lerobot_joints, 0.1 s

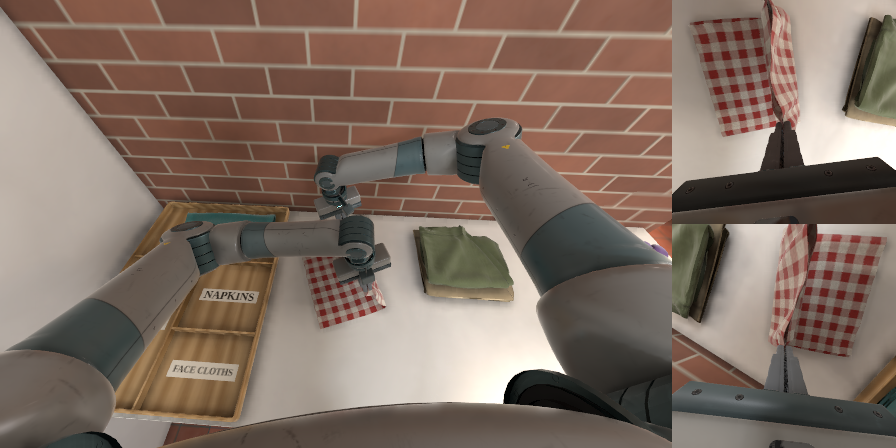R joints 83 17 -110 86 79 -78 -118, 629 -97 927, 3 -18 -98, -18 97 -19, 3. L joints 59 6 -88 110 56 -89 111, 418 -129 933, 3 -18 -98, 18 -97 19, 3. Torso joints 857. Base. Head -7 51. Camera 133 -10 1577, 63 -7 -78, -11 -99 0
{"right_j1.pos": 83.2, "right_j2.pos": 16.7, "right_j3.pos": -109.7, "right_j4.pos": 85.8, "right_j5.pos": 79.4, "right_j6.pos": -77.5, "right_j7.pos": -117.6, "right_grip.pos": 2, "left_j1.pos": 59.2, "left_j2.pos": 6.2, "left_j3.pos": -87.9, "left_j4.pos": 110.0, "left_j5.pos": 56.5, "left_j6.pos": -88.7, "left_j7.pos": 111.0, "left_grip.pos": 2, "t1.pos": 857.5, "forward.pos": 0.0, "left.pos": 0.0, "turn_left.pos": 0.0, "pan.pos": -6.5, "tilt.pos": 50.6}

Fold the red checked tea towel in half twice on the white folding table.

{"right_j1.pos": 80.6, "right_j2.pos": 10.3, "right_j3.pos": -111.2, "right_j4.pos": 81.0, "right_j5.pos": 77.5, "right_j6.pos": -78.7, "right_j7.pos": -114.7, "right_grip.pos": 5, "left_j1.pos": 56.1, "left_j2.pos": 12.7, "left_j3.pos": -89.2, "left_j4.pos": 114.4, "left_j5.pos": 52.0, "left_j6.pos": -84.1, "left_j7.pos": 109.7, "left_grip.pos": 0, "t1.pos": 857.8, "forward.pos": 0.2, "left.pos": 0.1, "turn_left.pos": 0.0, "pan.pos": -6.5, "tilt.pos": 50.6}
